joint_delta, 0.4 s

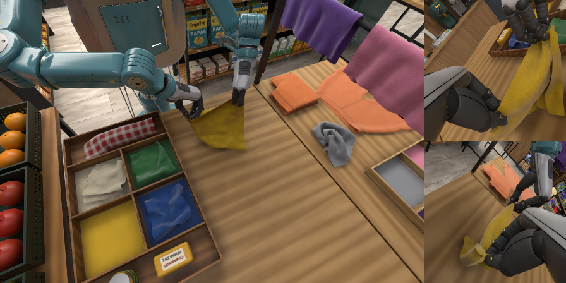R joints 84 16 -82 83 88 -57 -27, 501 48 910, 5 0 -100, 4 100 0, 0, tips 12 42 123, 17 53 125, 3 52 124. L joints 32 29 -13 117 41 -87 1, 511 213 907, 5 -3 -100, -87 48 -6, 0, tips 14 -40 125, 21 -47 124, 4 -50 125. Torso joints 277. Base. Camera 884 -71 1379, -47 26 -85, 42 91 4

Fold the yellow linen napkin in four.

R521489516472510484490501t506522491i502485493m501493496 L545495501491500476518500t505471487i498516493m501509495 B500500500
